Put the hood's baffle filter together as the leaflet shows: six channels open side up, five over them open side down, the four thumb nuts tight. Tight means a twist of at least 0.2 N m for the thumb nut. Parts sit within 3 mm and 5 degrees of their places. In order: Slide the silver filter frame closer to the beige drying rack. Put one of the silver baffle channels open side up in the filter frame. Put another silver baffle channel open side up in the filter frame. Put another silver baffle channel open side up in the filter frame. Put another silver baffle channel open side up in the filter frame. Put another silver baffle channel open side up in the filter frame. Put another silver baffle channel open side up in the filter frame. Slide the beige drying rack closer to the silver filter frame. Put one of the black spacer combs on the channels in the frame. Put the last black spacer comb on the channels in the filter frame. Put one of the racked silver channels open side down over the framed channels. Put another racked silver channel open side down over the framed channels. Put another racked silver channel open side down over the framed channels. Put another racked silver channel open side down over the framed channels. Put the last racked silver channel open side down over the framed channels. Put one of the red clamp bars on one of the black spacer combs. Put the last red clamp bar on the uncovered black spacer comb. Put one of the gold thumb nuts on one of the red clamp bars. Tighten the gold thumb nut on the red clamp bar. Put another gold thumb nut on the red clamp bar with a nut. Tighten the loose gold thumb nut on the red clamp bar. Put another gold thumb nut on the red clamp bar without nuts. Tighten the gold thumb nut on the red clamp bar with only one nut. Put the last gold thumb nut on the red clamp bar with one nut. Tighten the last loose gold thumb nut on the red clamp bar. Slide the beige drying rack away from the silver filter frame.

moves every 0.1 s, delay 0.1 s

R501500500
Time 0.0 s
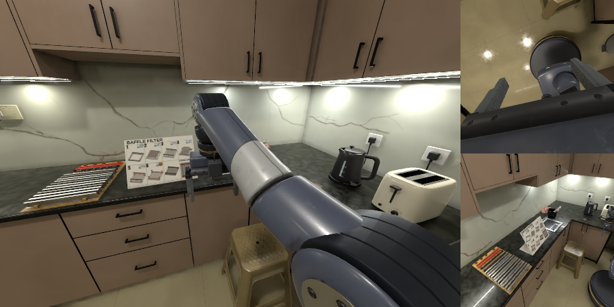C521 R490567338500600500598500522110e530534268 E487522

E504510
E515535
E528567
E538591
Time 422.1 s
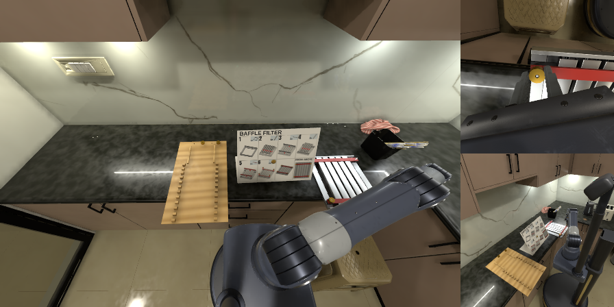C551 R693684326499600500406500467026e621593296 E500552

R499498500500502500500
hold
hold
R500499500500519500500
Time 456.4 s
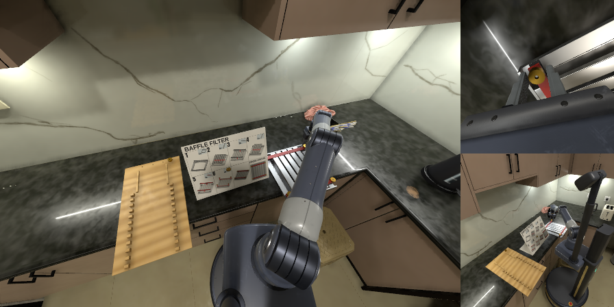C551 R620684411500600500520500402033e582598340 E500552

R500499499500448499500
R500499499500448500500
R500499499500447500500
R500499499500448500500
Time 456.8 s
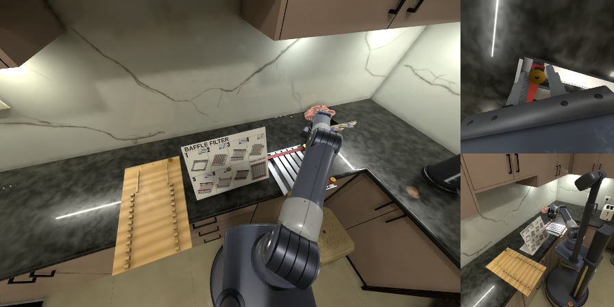C551 R620684411500600500584500446033e582598340 E500552

R500499499500448500500
R500499499500448500500
R500499500500448500500
R499499500500448499500
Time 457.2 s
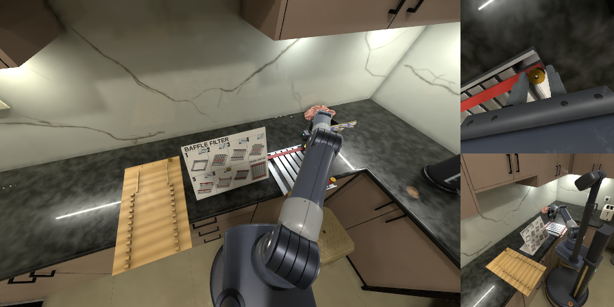C551 R620684411500600500598500522033e582599340 E500552

R499499499500447499500
R500498499500447500500
R501499499500448500500
R500500499500448500500
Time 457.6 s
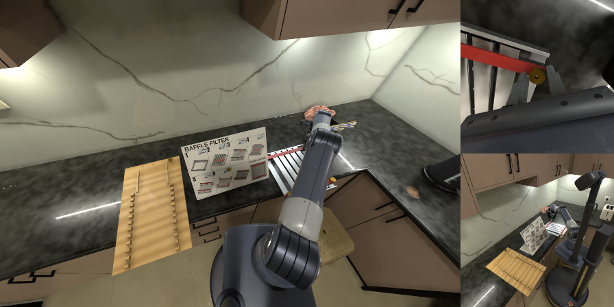C551 R620684411500600500561500579033e582599340 E500552

R499499499500448500500
R499499499500451500500
R499499499500469500500
R500499499500493500467
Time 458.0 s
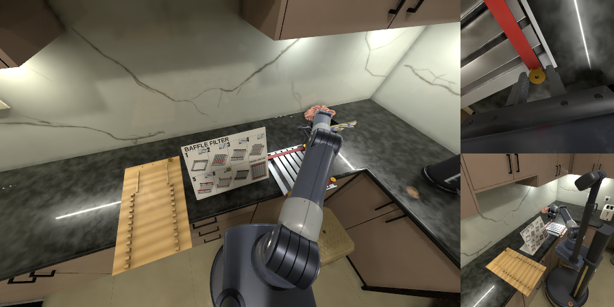C551 R620684411500600500483500599033e582599340 E500552

R500499499500521500500
R500500499500542500500
R499499499500550500500
R499499499500552500500
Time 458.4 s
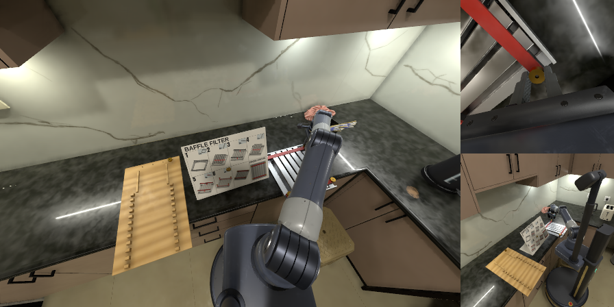C551 R620684411500600500512500599025e582599340 E500552

R499499499500552500500
R499499500500552500500
R500499500500552500500
R500499499500553500500
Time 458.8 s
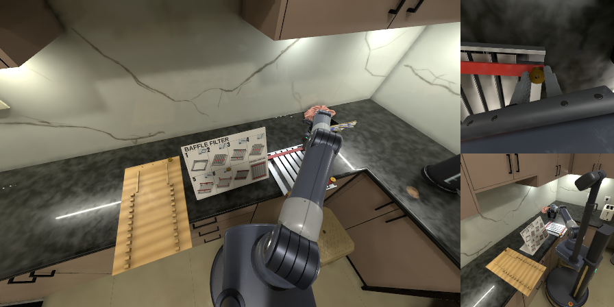C551 R620684411500600500584500554025e582599340 E500552

R500499499501552500500
R500499499500552500500
R500499499500553500500
R500499500500552500500
